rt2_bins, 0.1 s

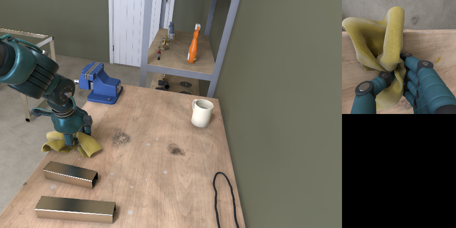R 574 -199 25, 34 0 -94, 94 3 34, 0, tips 0 -13 143, 35 -4 144, 12 3 148, -12 2 147, -35 -4 144. Camera 10 -494 552, 83 -1 -56, 7 -99 13

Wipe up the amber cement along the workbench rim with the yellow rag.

0 131 128 129 128 128 128 255 128 128 128 128 128 128 128 128 128 128 128 128 128 128 128
